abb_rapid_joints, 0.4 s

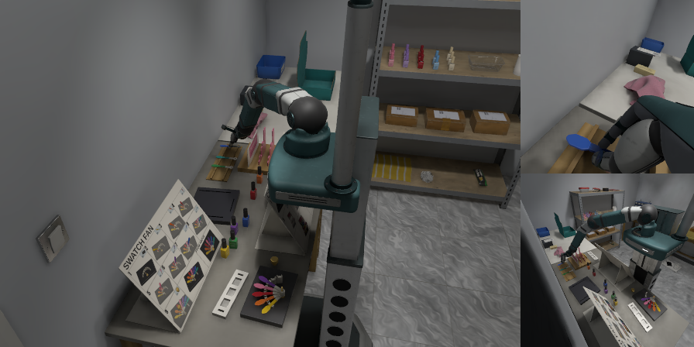R joints 55 96 48 -8 42, 498 -569 42, 45 5 -89, 5 -100 -3, 0, tips 15 37 124, 16 57 125, 6 44 64. Torso joints 883. Base. Camera -74 1110 1193, 20 -77 -60, -97 -23 -3
MoveAbsJ [55.1,96.4,48.2,-7.7,41.8], vmax, fine, tool0;
g_MoveTo 0.0;
Set_thumb [14.9,37.5,123.6];
Set_index [15.9,57.0,125.0];
Set_middle [6.2,43.9,64.1];
Set_torso [883.5];
Set_base [0.0,0.0,0.0];

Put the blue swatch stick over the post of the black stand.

MoveAbsJ [55.1,94.9,50.2,-8.0,41.7], vmax, fine, tool0;
Set_thumb [16.1,50.9,118.8];
Set_index [17.9,43.7,119.9];
Set_middle [6.2,44.9,62.3];
